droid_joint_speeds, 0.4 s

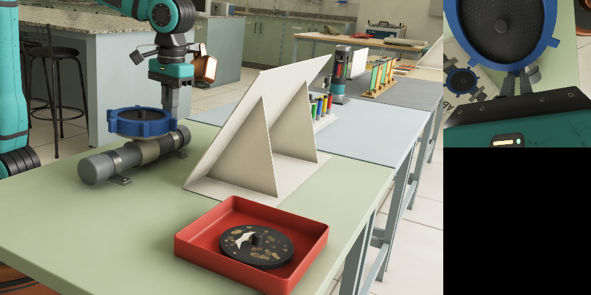R joints -3 -3 108 1 75 -72, 614 31 114, 0 2 -100, -96 27 0, 11. Camera 1183 -813 386, -42 84 -33, 88 47 7

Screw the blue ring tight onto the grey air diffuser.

[0.21, 0.15, -0.15, -0.03, -0.02, 1.89, 1.00]
